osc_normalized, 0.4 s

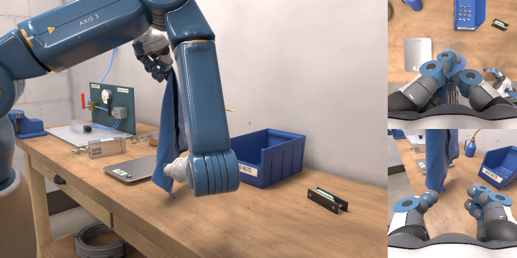R 193 -510 138, 93 19 -31, 20 -98 0, 44, tips 0 -34 116, 15 33 117, -15 33 117. L 359 -430 345, 32 -39 -87, -66 -74 9, 0, tips 0 1 114, 22 -2 117, -22 0 115. Camera -481 -541 385, 97 4 -23, 4 -100 0

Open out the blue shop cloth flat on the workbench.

[0.079, 0.012, 0.014, 0.000, -0.007, -0.042, 0.27, 0.000, 0.013, 0.000, 0.000, -0.007, 0.000, 0.000, -0.007, 0.000, 0.000, 0.000, 0.000, 0.000, 0.000, 0.000, 1.00, 0.000, 0.000, 0.000, 0.000, 0.000, 0.000, 0.000, 0.000, 0.000]
